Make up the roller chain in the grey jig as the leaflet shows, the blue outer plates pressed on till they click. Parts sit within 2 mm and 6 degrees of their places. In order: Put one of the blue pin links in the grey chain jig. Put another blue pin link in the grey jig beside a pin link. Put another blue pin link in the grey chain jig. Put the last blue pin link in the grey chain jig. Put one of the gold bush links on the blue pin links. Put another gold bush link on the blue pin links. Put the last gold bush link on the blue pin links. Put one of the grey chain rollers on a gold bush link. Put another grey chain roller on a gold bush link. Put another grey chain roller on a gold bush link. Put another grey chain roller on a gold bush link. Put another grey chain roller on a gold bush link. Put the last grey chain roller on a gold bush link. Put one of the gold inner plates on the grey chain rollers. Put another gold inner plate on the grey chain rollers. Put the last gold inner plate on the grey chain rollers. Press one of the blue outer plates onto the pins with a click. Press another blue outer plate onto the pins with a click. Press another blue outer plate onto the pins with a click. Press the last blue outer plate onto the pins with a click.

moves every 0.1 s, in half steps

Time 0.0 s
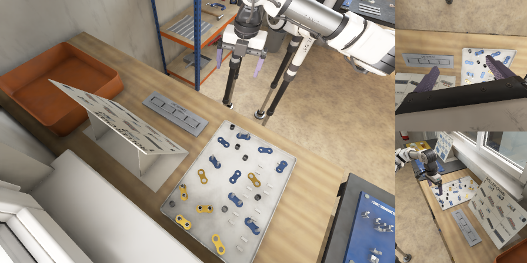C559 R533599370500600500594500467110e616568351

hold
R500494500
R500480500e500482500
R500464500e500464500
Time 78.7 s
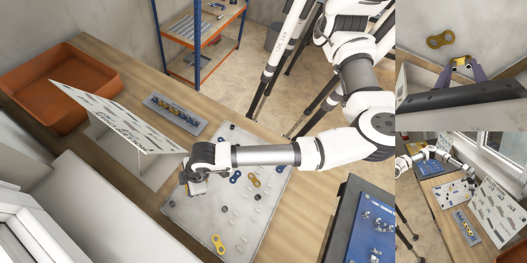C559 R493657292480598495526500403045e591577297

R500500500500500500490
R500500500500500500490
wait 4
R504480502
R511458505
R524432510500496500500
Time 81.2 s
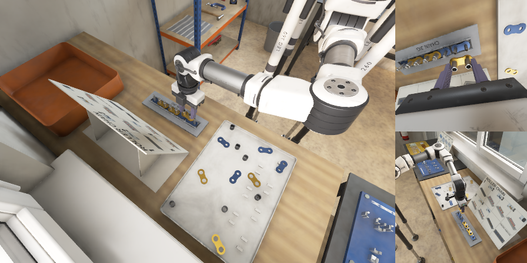C559 R491641360496600495578500438045e562565307

R483520534503490499500
R493514514502494501500
R497506505
hold
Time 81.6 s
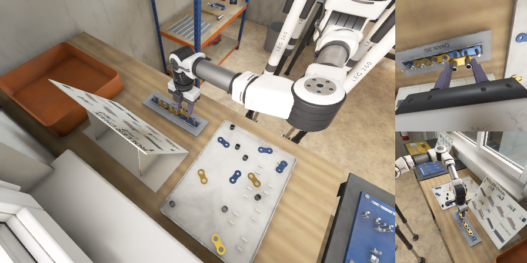C559 R488644364496600495581500442045e557567310

hold
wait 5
R499502502
R499506502501500498500
R500508500
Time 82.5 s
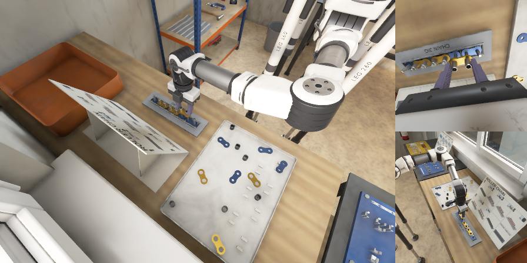C559 R488645365497600496581500442045e557567310

R501510498
R499510497
R499508497
R498506499
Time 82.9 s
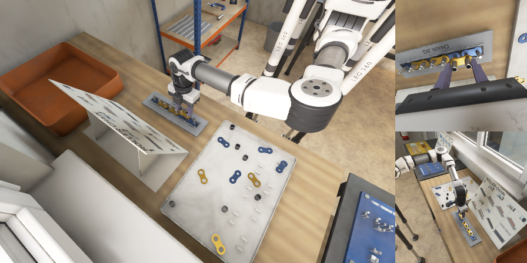C559 R488647364497600496581500442045e557568310

R500504500498498499500
R501502503
R503502504
R503504504495500504500
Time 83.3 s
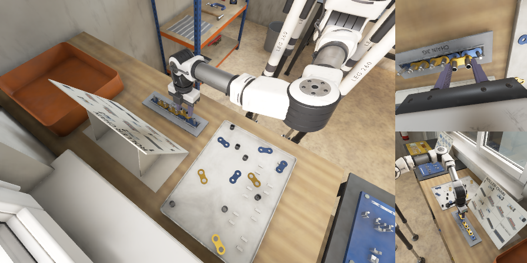C559 R488647365498600495582499442045e556568310

R501504503489500508500e496496503
R501504503485500512500
R502506501483500512500
R500508500487500509500
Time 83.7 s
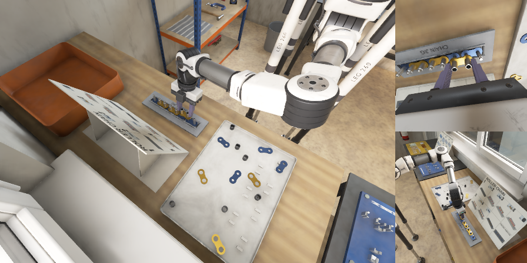C559 R489649365490598484582499443045e555567311

R500510500
R500512500
R500512500
R500512500
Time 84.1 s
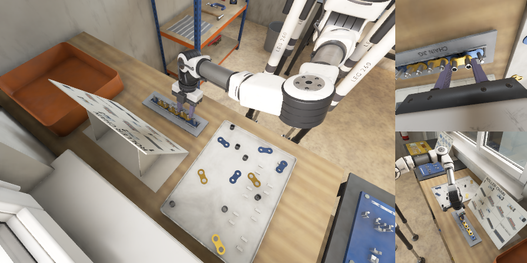C559 R489651365489598483582499442045e554567312

R500512500
R500512500
R500510500
R500510500
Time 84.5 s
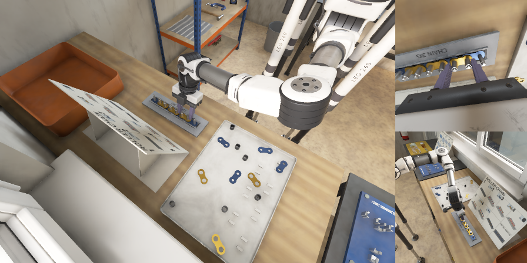C559 R489653365489598483582499443045e554569312

R500508500
hold
R500502500
hold
hold
R500502500500500500514
R500502500500500500508
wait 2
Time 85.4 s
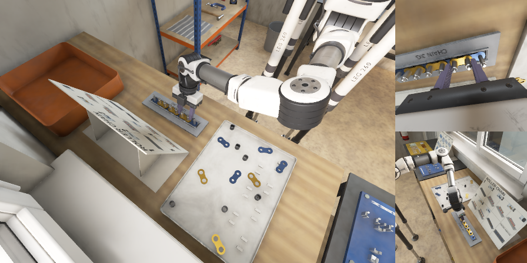C559 R489654365489598483582499443049e554569312

hold
hold
hold
hold
R500490500
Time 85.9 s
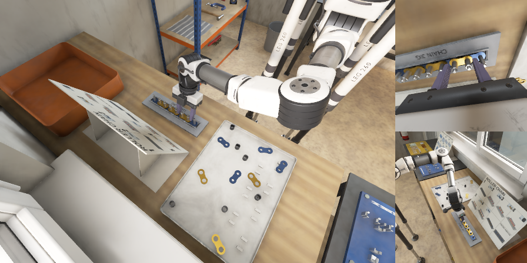C559 R489654365489598483582499443053e554569312

R500470500
R512454490
R536446473501498498500
R558456456504494497478
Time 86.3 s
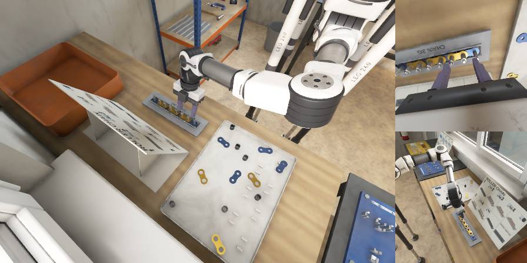C559 R492646363489598483582499443053e558564310

R574478443506492496500
R582496436507490495500e602496453
R587502434507488495500
R587502434507488495500
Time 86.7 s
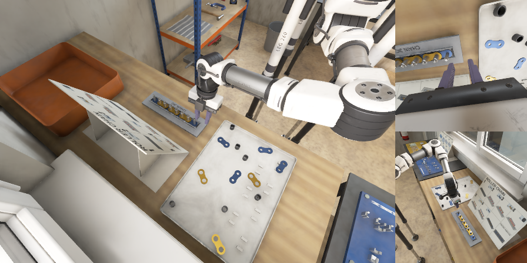C559 R508643350493599487586500449031e578562301

R587500434507488495500
R585500435507490495500
R586502436509490496500
R587502434509490496500
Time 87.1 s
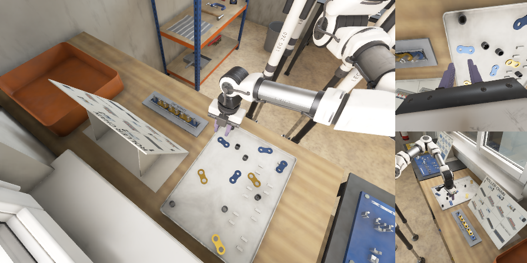C559 R526643337496600493589500455031e602560297

R587500434507488495500
R584504437507488495500
R577514441507490495500e597506516
R559524454506492496500
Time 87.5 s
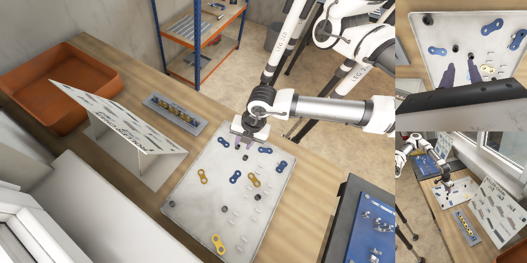C559 R543645324500600498593500463031e625559299

R531528475504494497500
R508526493
R500516500
hold
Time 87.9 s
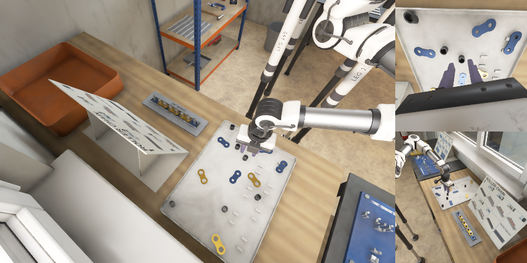C559 R547649321501600500594499465031e629562300

hold
R500500500
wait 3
R499512497
R498524495502500501500
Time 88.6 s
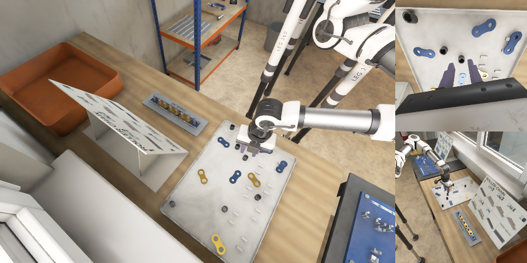C559 R547650321501600500594499465031e629562300

R498536495
R499540497
R500536500
R500526500
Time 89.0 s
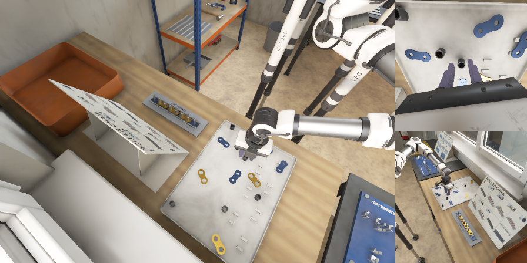C559 R546658320500600501594500465031e628567299

R500516500
R500510500
hold
hold
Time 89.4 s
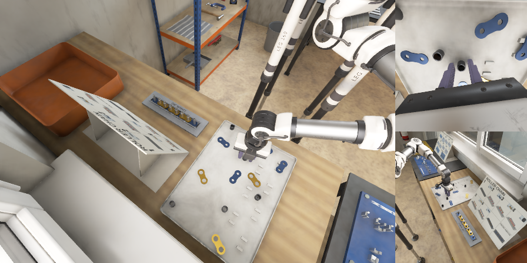C559 R546660320500600501594500465031e627568299

R500500500500500500469
hold
hold
hold
hold
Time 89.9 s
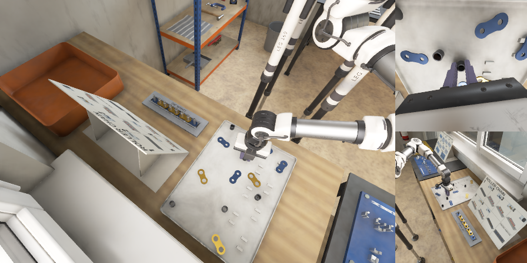C559 R546660320500600501594500465018e627568299

hold
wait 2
R500476500
R496450503
R481424515500492500500
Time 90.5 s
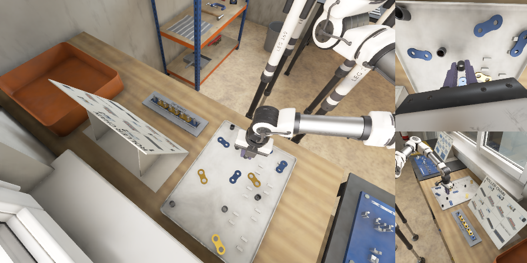C559 R546654320500600501594500466018e628565299

R461418532502482501500
R435440552504472500500
R413470566505464498500
R402492574505460498500
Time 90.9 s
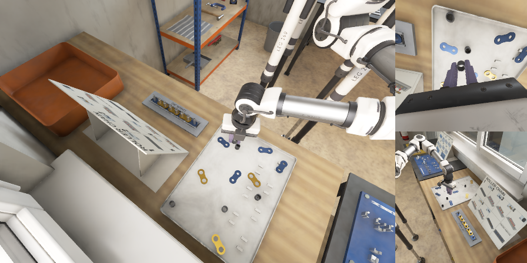C559 R532643331501600503599499487018e615561297

R401498575504460500500
R404498575505460503500e386524503
R404498575505458503500e393526508
R404500575505458503500
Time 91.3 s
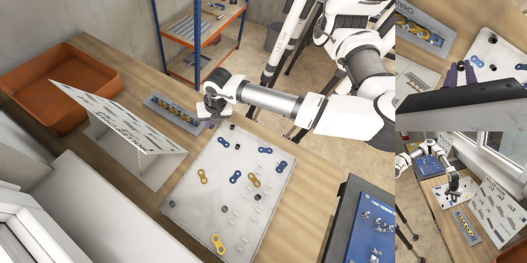C559 R512643347500600506599499516018e591565297

R402500574505458503500
R404500575505460503500
R404500575505460503500
R402500574505460503500
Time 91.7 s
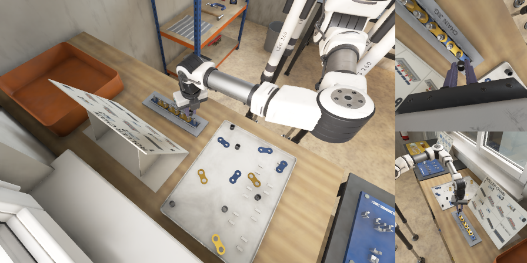C559 R492643362496600509590499544018e568568304

R402500574505458503500
R403500572504458505500
R403500572504458505500
R404502570503460504500
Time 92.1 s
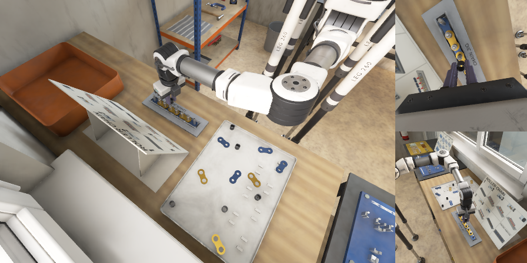C559 R472643377492599510573498569018e549570315

R411506565503462504500
R436516546502472505500
R464522522502482505500
R486516506501490503500
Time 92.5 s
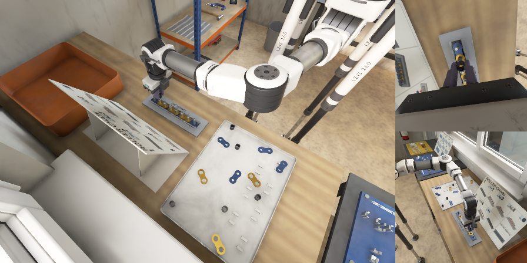C559 R460647386488599510559499581018e538573326

R495508502
hold
hold
hold
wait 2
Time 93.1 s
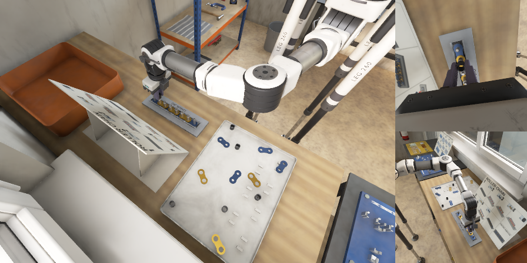C559 R460647386488599510558499581018e537573326

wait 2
R498502499
R496504498
R496508498499498502500
R499510497
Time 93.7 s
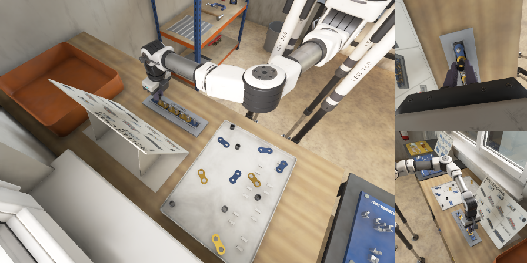C559 R459648386487599509558500582018e537574326

R503510499
R504508497
R501506498
R497504501
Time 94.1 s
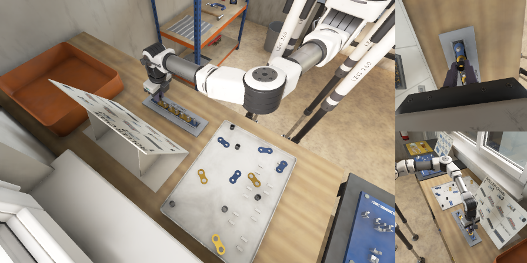C559 R460650385487599509558500582018e538575326

R495502504
R495502504
R496504503496500494500
R497504501489500486500
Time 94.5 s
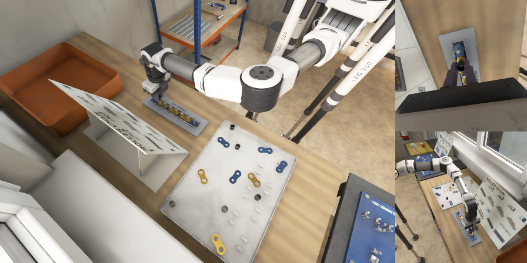C559 R459650386490599507558500582018e536575328

R500506500487502482500
R500510500488500485500
R502512501494500490500
R502512501
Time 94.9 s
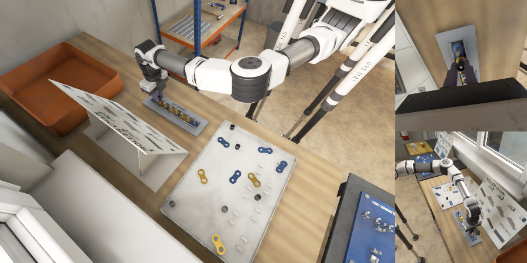C559 R459652386500600500558500581018e531574334

R501512498
R500512500
R500510500498500499500
R500510500
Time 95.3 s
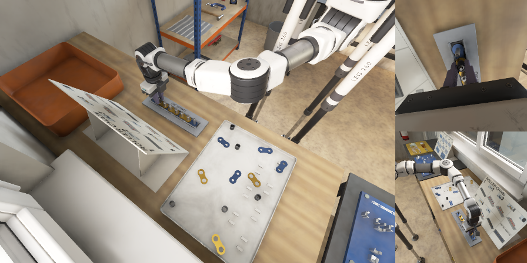C559 R459655386500600500558500581018e531575335

R500510500
R500508500
R500504500
hold
hold
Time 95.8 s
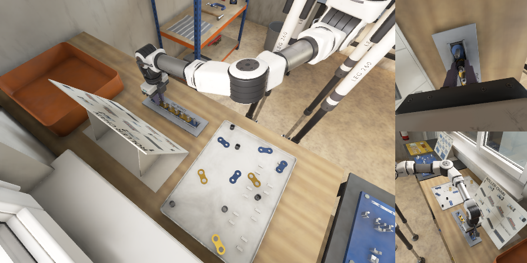C559 R459656386500600500558500581018e530576335

R500500500500500500514
R500500500500500500509
hold
hold
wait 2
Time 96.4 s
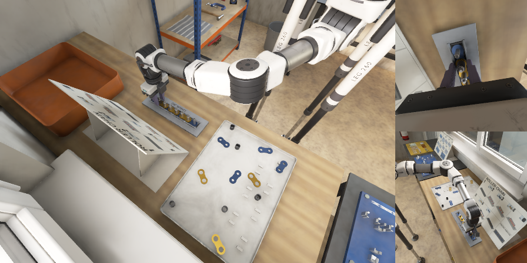C559 R459656386500600500558500581027e530576335

R500496500
R501478498
R507458495
R537454476
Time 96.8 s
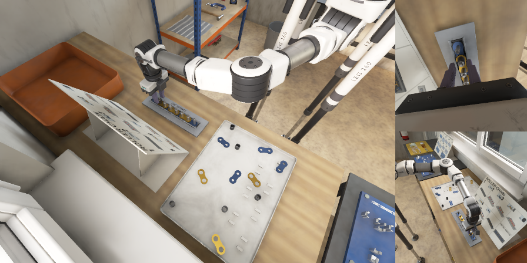C559 R460651385500600500558500581027e531574334

R567464456500500500504
R586480441
R594494438
R598502435
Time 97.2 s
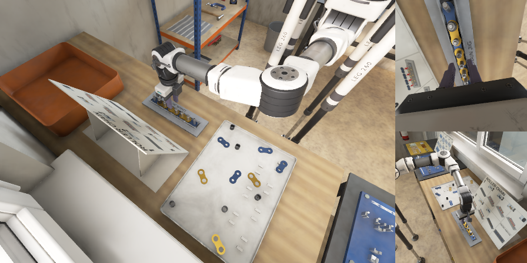C559 R478647373500600500558500581031e544568319

R599502434e592492430
R599500434e599496434
R598500435e601492442
R598502435e604486450
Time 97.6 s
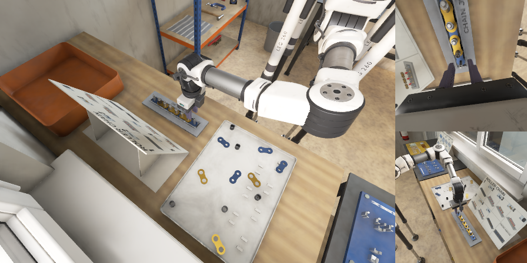C559 R498647360500600500558500581031e564567306

R598502435
R598500435
R598502435
R598502435
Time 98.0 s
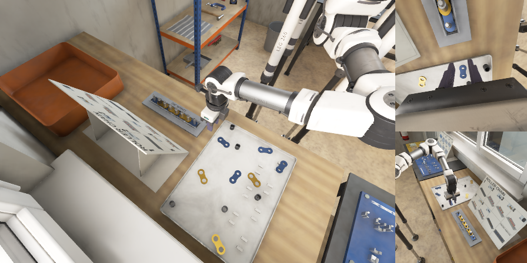C559 R519647346500600500558500581031e587563298

R598500435
R595500436
R588504442
R564512458
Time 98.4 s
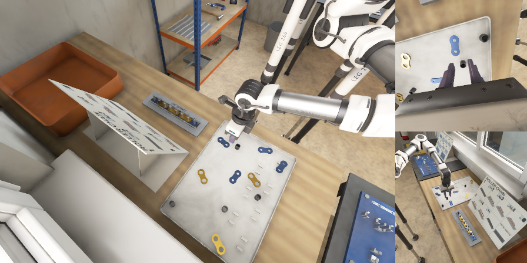C559 R537647334500600500558500582031e612560297

R535518475
R513514491
R505508496
hold
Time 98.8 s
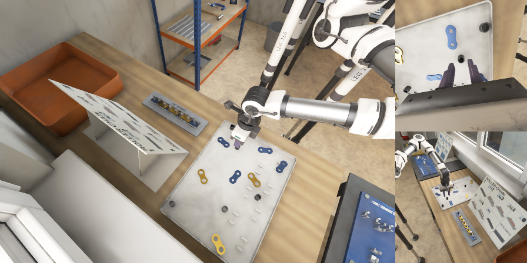C559 R540650332500600500558500581031e618560297

hold
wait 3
R500512500
R500524500
R501534498
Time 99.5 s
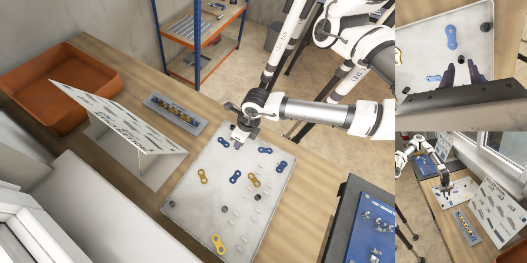C559 R540652332500600500558500581031e617562297

R501536498
R501534498
R500526500
R500518500
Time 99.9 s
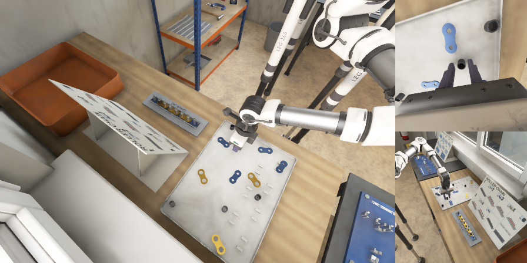C559 R540659332500600500558500582031e616566297

R500508500
R500504500
hold
R500500500500500500469
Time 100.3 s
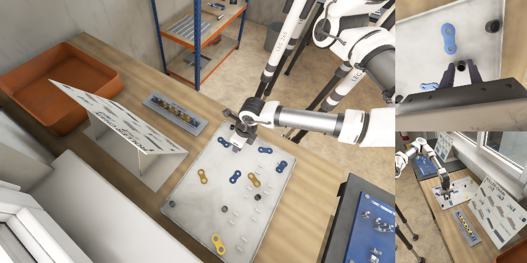C559 R540660332500600500558500582031e616566297

hold
hold
hold
hold
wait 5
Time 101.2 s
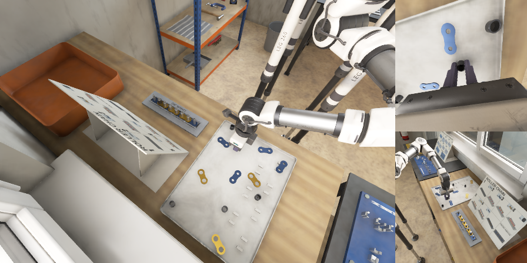C559 R540660332500600500558500581018e616566297

R499480502
R493458505
R476434517
R456426529502500501500
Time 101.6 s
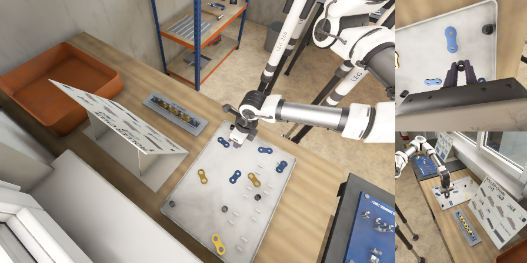C559 R538652333500600500558500582018e615562297

R434438542503500504500
R418460555504500505500
R410480562504500505500
R406492562504500505500
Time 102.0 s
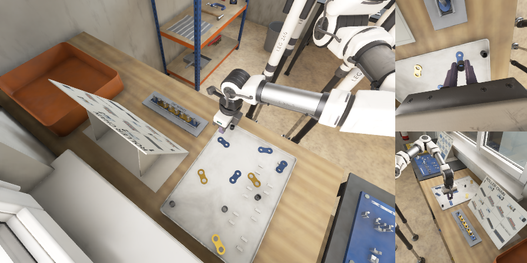C559 R523643343498600502558499582018e599560297

R406498562504500506500
R407500560e396524519
R407500560502500505500
R407500563504500506500
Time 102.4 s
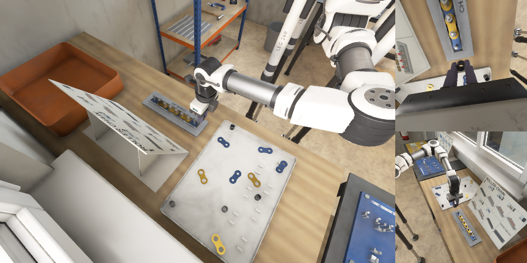C559 R503643356495600504558499582018e577564301

R407500563504500506500
R408498561504500506500
R407500560504500506500
R407502560504500506500
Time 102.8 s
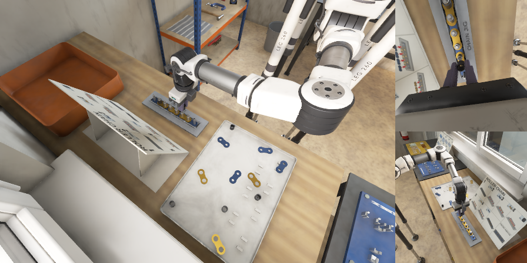C559 R484643369491599507558499582018e558567309

R409506559504500506500
R418510555
R442516540503500504500
R467518521
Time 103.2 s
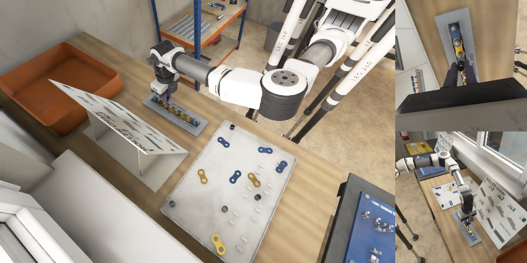C559 R468645380489599509558499581018e544571319

R485514508501500503500
hold
hold
R500500500
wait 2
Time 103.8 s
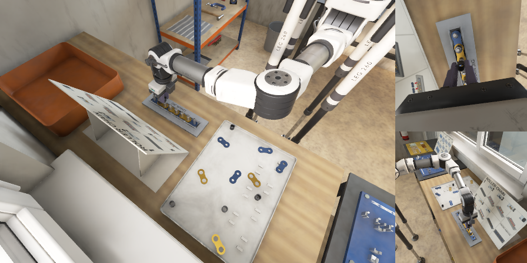C559 R466647381488599509558500582018e543572321

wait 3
R498502499
R498506499
R500508500
R502510501
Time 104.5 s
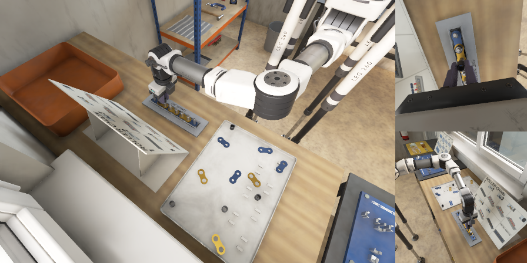C559 R466648381488599509558500581018e542573321

R503510499
R504508497
R501506498
R497504501
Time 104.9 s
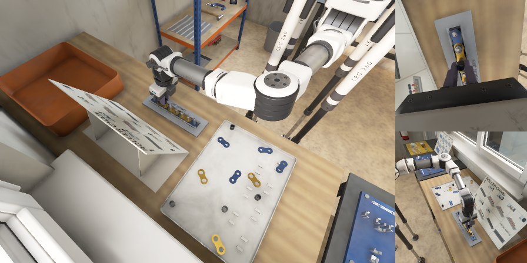C559 R466650381488599509558500582018e543574321

R495504504
R495504504
R496504503497502496500
R497504501491502487500
